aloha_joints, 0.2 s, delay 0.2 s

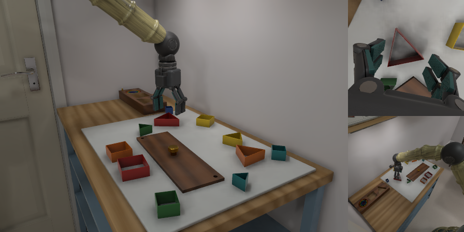R joints 144 9 -25 90 10 -54 -26, 754 -526 69, 0 0 -100, -9 -100 0, 88. Torso joints 454. Base. Camera -42 -1012 358, 82 48 -32, 50 -87 -2
[2.507, 0.157, -0.438, 1.568, 0.170, -0.937, -0.454, 0.79, 0.454, 0.000, 0.000, 0.000]

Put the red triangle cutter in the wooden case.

[2.483, 0.168, -0.429, 1.580, 0.172, -0.899, -0.456, 0.79, 0.454, 0.000, 0.000, 0.000]
